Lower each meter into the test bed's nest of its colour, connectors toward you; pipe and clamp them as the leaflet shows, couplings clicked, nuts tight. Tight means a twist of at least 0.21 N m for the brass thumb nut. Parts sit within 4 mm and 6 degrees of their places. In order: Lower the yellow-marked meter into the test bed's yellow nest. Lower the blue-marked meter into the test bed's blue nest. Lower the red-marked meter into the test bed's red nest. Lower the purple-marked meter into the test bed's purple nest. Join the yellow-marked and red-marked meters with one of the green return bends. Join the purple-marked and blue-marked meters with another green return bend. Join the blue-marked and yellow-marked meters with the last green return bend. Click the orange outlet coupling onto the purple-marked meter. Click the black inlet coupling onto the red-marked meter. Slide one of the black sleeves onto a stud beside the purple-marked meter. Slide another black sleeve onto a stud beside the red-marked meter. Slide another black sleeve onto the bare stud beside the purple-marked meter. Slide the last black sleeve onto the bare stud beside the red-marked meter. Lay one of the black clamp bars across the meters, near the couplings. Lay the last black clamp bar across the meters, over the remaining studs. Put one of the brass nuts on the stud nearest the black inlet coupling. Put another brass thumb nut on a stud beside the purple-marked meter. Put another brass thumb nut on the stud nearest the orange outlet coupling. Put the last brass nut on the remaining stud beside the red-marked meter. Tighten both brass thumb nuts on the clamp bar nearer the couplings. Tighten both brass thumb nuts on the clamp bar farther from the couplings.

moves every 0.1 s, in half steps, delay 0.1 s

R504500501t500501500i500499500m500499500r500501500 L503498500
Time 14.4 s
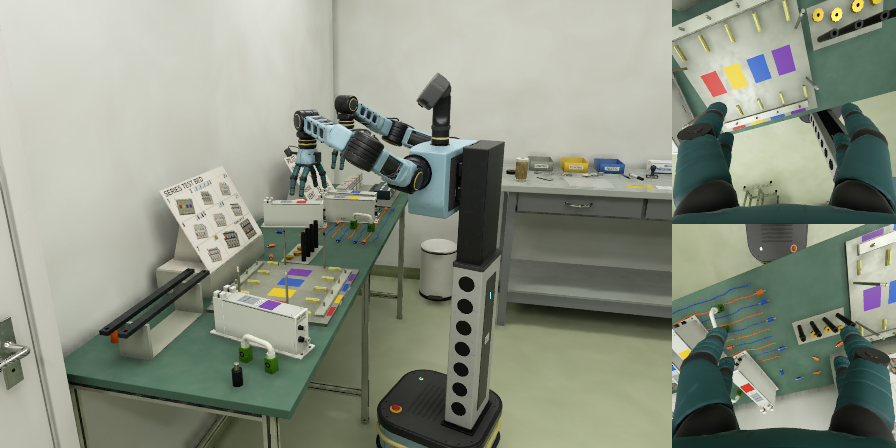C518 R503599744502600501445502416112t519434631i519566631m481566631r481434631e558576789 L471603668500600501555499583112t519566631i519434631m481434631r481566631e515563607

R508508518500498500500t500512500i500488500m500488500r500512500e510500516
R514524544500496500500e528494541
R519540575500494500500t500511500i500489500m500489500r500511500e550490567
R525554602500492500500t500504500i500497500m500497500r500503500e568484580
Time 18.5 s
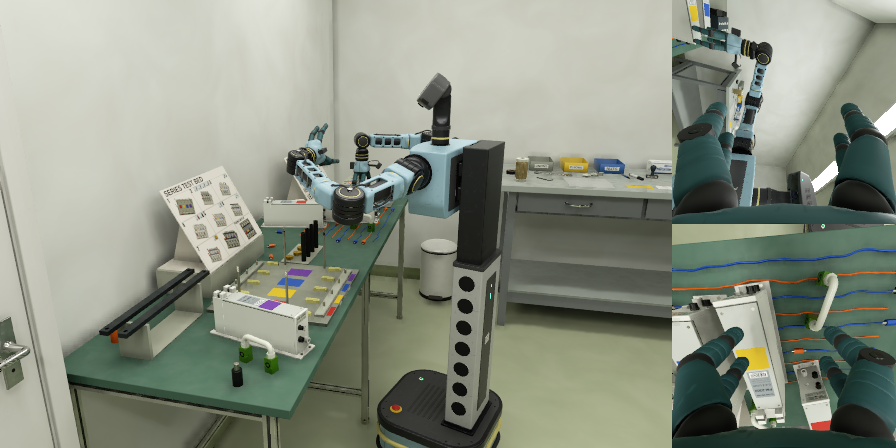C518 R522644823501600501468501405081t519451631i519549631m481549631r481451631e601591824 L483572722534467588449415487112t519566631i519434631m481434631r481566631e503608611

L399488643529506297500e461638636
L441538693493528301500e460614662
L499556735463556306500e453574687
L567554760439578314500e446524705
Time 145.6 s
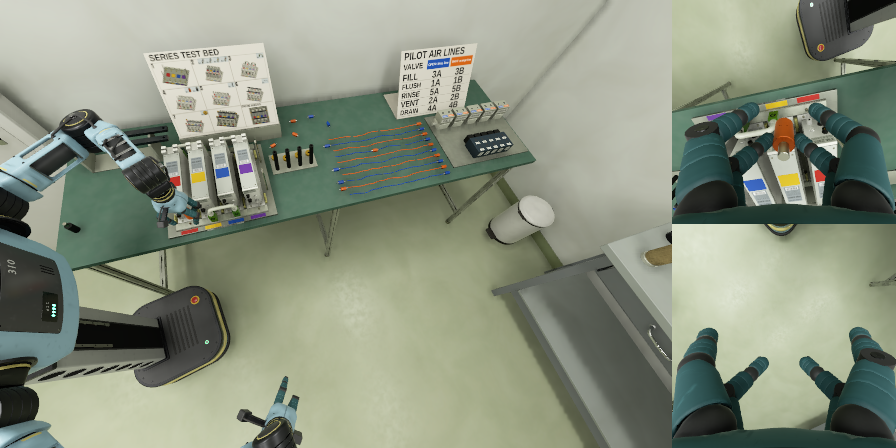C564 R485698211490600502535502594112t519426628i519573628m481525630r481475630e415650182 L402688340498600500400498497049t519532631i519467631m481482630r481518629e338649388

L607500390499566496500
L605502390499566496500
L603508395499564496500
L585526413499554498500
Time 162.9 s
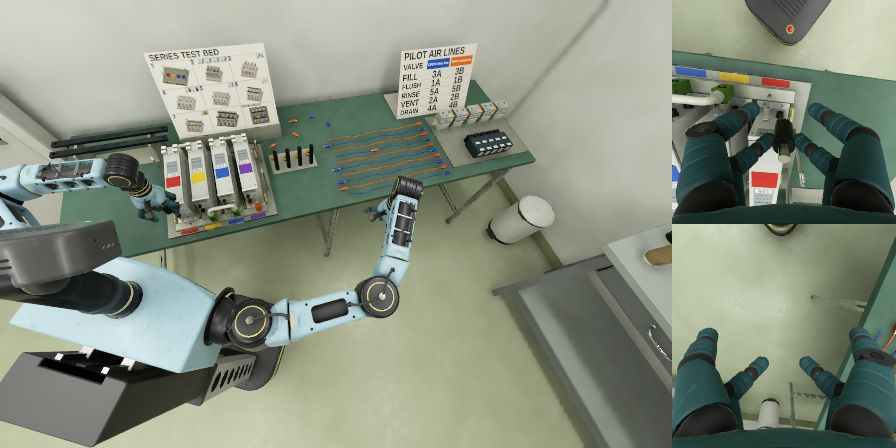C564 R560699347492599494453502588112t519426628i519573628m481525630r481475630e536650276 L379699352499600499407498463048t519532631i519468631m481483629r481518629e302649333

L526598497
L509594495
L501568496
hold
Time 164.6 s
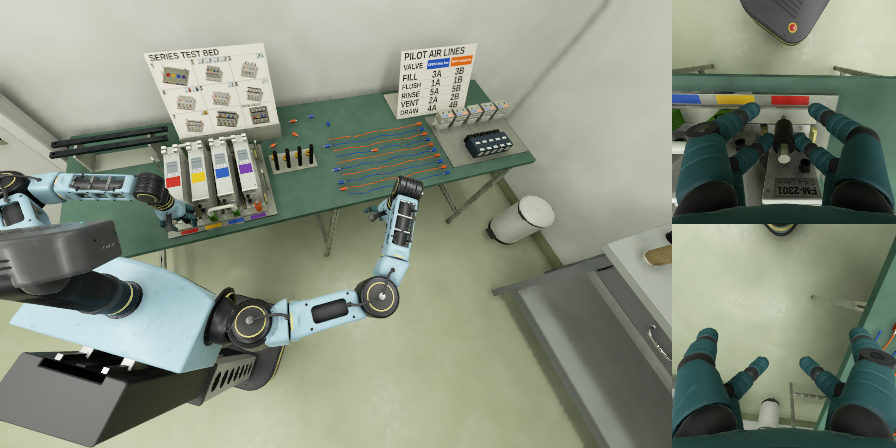C564 R560698347492599494453502588112t519426628i519573628m481525630r481475630e536650276 L384718352500600499405499470048t519532631i519468631m481483629r481517629e307657338

L498536499
L498532499500500500500
L498524499
hold
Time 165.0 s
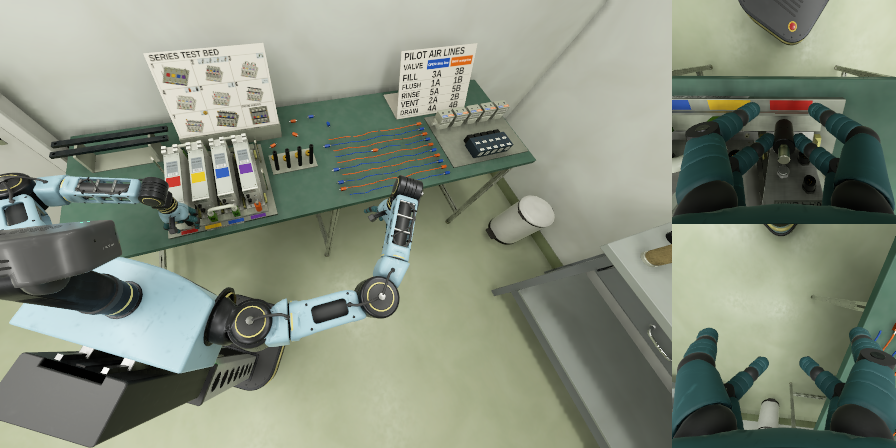C564 R560698347492599494453502588112t519426628i519573628m481525630r481475630e536650276 L384723352499600499404499471048t519532631i519468631m481483629r481517629e308659339

hold
hold
hold
hold
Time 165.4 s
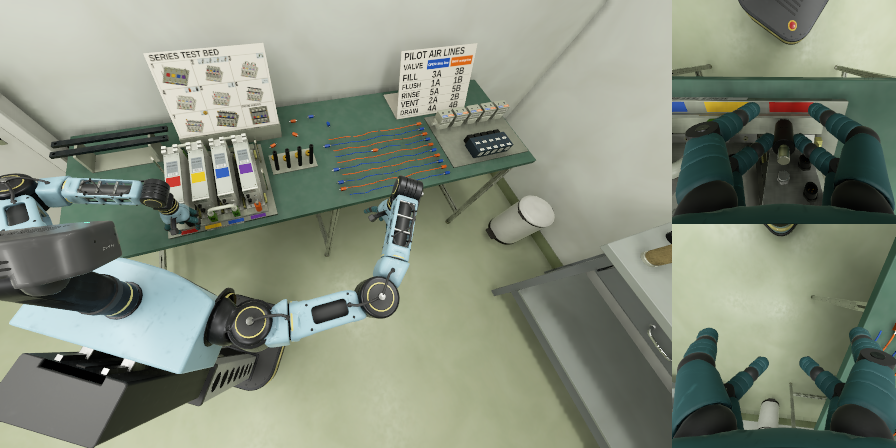C564 R560699347492599494453502588112t519426628i519573628m481525630r481475630e536650276 L384724352499600500404499471048t519532631i519468631m481483629r481517629e308659339

L498498499
L496492499
L496490499
hold
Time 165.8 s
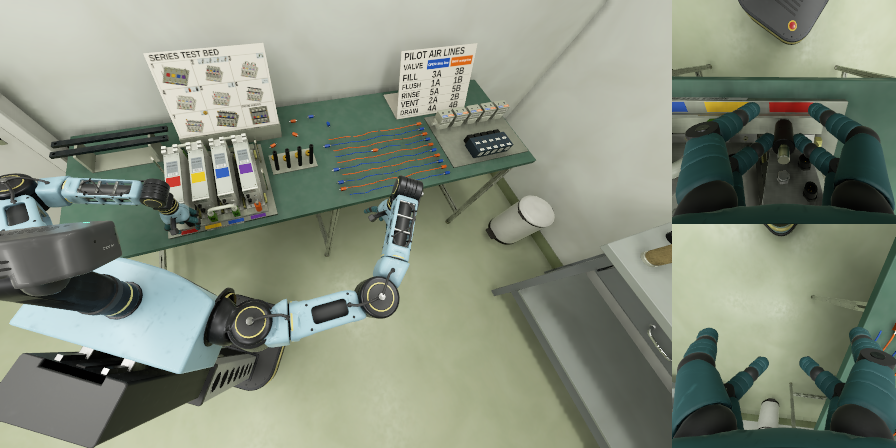C564 R560699347492599494453502588112t519426628i519573628m481525630r481475630e536650276 L384724352499600499404499471048t519532631i519468631m481483629r481517629e308659338

hold
L498494499
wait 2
R506498469501520498500t500520503i500481503m500504501r500496501 Lm500508497r500492497
R516498439501540498500 L498488501m500499500r500500499
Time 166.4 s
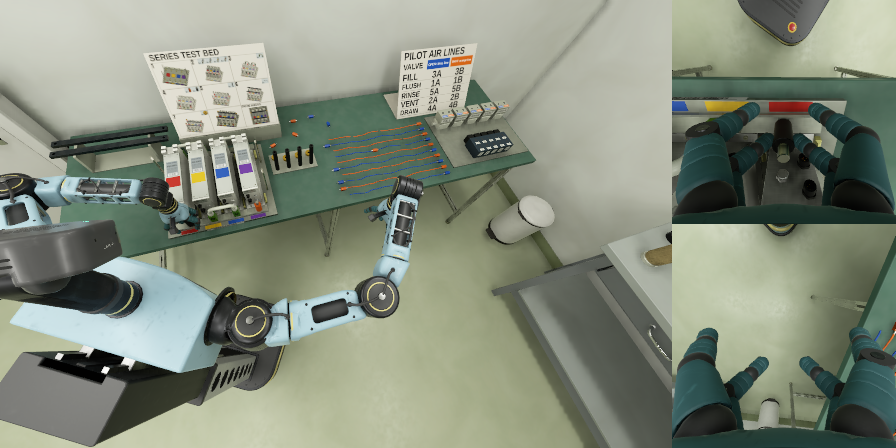C564 R560698347492599494453502588112t519426628i519573628m481525630r481474630e536650275 L384723352499600498404499471048t519532631i519468631m481482629r481517629e308659338

R527496407503562495500 L498462499t500498500i500502500r500501500e499480502
R532496387502574493500t500512500i500487500 L498430499t500497500i500503500r500499500
R534498375500582494500t500512500i500488500 L498400499m500501500r500499500
R535500371500586494500t500512500i500488500 L499384498m500493501r500507501
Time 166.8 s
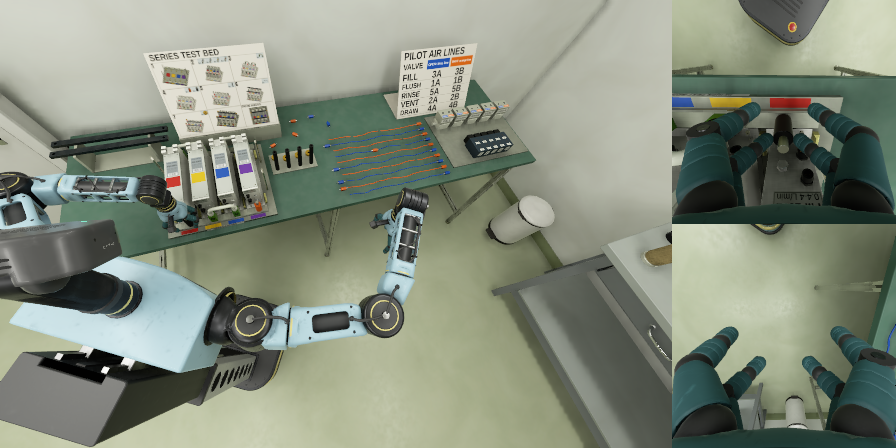C564 R565698333494600497483501599087t519449631i519553631m481529631r481471631e538648258 L384717352500600499404499471045t519530631i519469631m481481630r481518629e307655338

R535498371498586494500t500512500i500487500 L498384499m500492501r500510501
R534498373498586494500t500512500i500488500 L498398499m500492501
R530498387498576494500t500512500i500488500 L498430499m500495501r500506501
R524498405498564494500t500501500i500497500m500499500r500501499 Lm500497501r500504501
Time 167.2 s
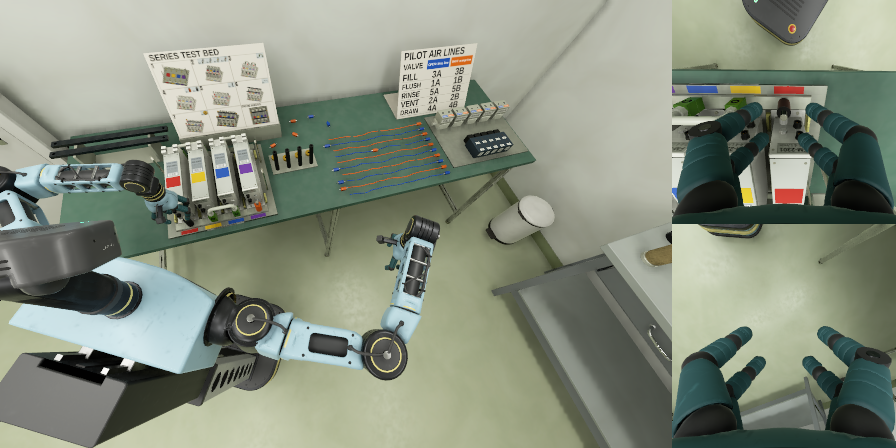C564 R571698312497600500529501596058t519464631i519538631m481529631r481471631e535646241 L384700352500600499404500471043t519529631i519470631m481474631r481526630e307650339

R516498435497542497500t500508499i500487499m500487497r500514497
Rt500503500i500495500m500501500r500500499 L498496499
Ri500495500m500502500r500498500 Lm500499500
hold
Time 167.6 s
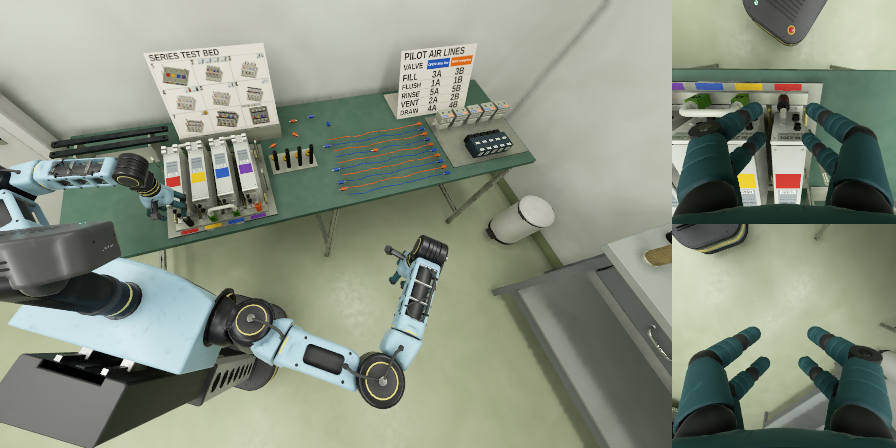C564 R574698302499600499550501587043t519470631i519530631m481523630r481477630e534645236 L384697352499600499404499471043t519529631i519470631m481472631r481528631e307649339

Rr500496501
hold
hold
B501500506
B504501515
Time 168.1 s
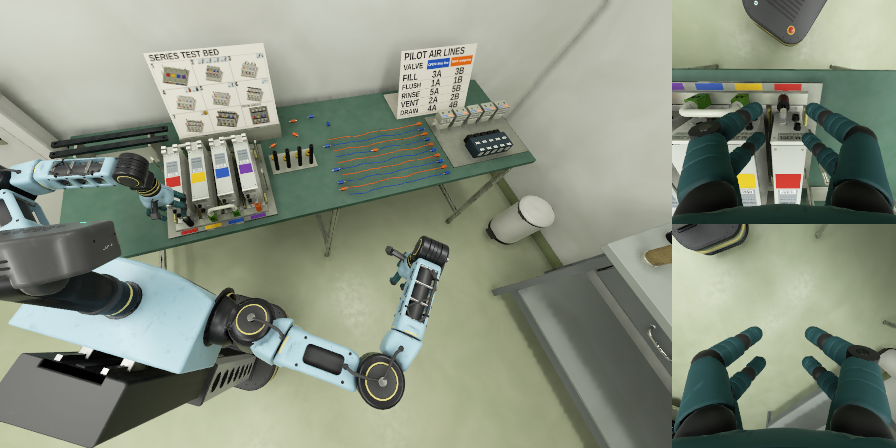C564 R574698301498600499551502586043t519471631i519529631m481529631r481471631e534645236 L384697352499600499404499471043t519529631i519470631m481471631r481529631e307649339

B507501527
B510502538
B512502549
B515503559
